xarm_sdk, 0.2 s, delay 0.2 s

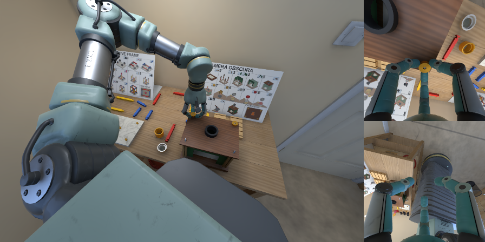R 336 -428 322, 0 29 -96, -100 0 0, 49, tips 0 -33 147, 28 16 147, -28 16 146. L 438 224 180, 0 0 -100, -92 40 0, 22, tips 0 20 146, 16 -10 146, -16 -9 146. Base. Head 35 50. Camera 88 43 598, 52 37 -77, 57 -82 0
right.set_servo_cartesian([335.8, -428.3, 321.9, -180.0, 16.9, -90.1])
right.set_gripper_position(295)
right.move_thumb(0.0, -32.6, 146.8)
right.move_index(28.3, 16.4, 146.6)
right.move_middle(-28.2, 16.2, 146.3)
left.set_servo_cartesian([438.4, 223.9, 180.2, -179.9, 0.0, -113.5])
left.set_gripper_position(134)
left.move_thumb(0.0, 20.0, 146.1)
left.move_index(16.4, -9.9, 146.1)
left.move_middle(-16.0, -9.2, 145.9)
base.move(0.0, 0.0, 0.0)
head.move(35.0, 50.1)

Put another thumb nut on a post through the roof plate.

right.set_servo_cartesian([335.6, -428.0, 321.9, -180.0, 16.9, -90.1])
right.set_gripper_position(296)
right.move_thumb(0.0, -32.0, 146.8)
right.move_index(27.9, 16.1, 146.5)
right.move_middle(-28.4, 16.2, 146.3)
left.set_servo_cartesian([438.9, 223.8, 180.1, -180.0, 0.0, -113.5])
left.set_gripper_position(178)
left.move_thumb(0.0, 23.0, 146.1)
left.move_index(19.6, -11.0, 146.1)
left.move_middle(-20.1, -11.5, 145.8)
